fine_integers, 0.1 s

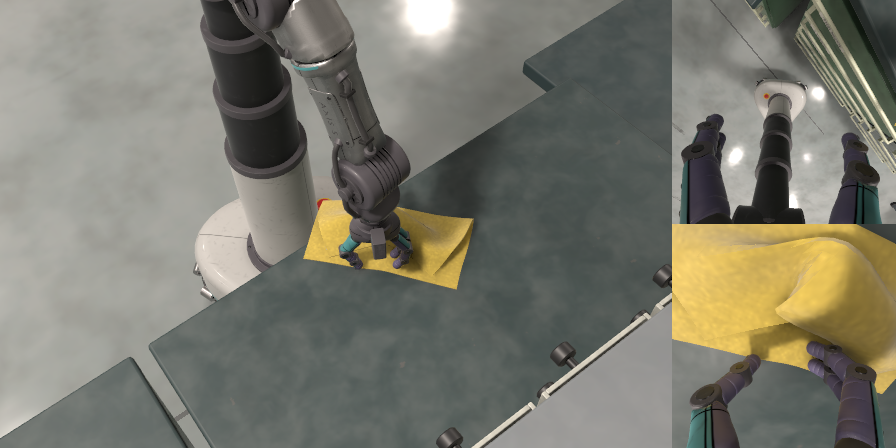R 276 -405 892, 0 0 -100, 96 28 0, 34, tips 0 -23 96, 8 22 96, -8 23 97. L 276 -9 1087, 0 0 -100, 0 -100 0, 83, tips 0 50 96, 8 -49 97, -8 -49 97. Camera 372 -890 1692, -16 55 -82, 98 17 -8
27550,-40485,89158,18770,25142,-39,3430,0,-2325,9570,760,2196,9641,-760,2274,9652,27557,-895,108656,-31412,-7,4,8320,0,5004,9598,760,-4933,9671,-760,-4933,9671

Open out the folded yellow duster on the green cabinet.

26137,-39376,89027,16651,26674,55,3467,0,-2345,9574,760,2226,9669,-760,2226,9695,27567,-898,108653,-31412,-7,1,8320,0,5004,9598,760,-4933,9671,-760,-4933,9671
